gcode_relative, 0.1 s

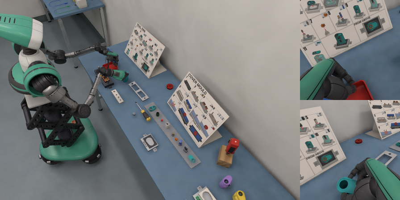R 595 -98 79, 56 45 -70, 63 -78 0, 21, tips 15 21 124, 15 70 125, 6 44 68, -10 40 61, -20 39 55. L 602 93 29, 0 -29 -96, -100 -1 0, 0, tips 15 -39 125, 17 -53 126, 6 -43 67, -10 -40 60, -21 -40 54. Base. Camera 127 -1240 1237, 34 54 -77, 86 -52 1

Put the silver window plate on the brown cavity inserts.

T1 G91 G1 X2.0 Y-0.9 Z0.8 A0.0 B0.0 C-2.5 S6.7
T2 M100 (middle) -0.8 0.0 -1.4
T2 M100 (ring) 0.0 -1.0 -1.1
T2 M100 (little) -0.5 -1.2 -0.7
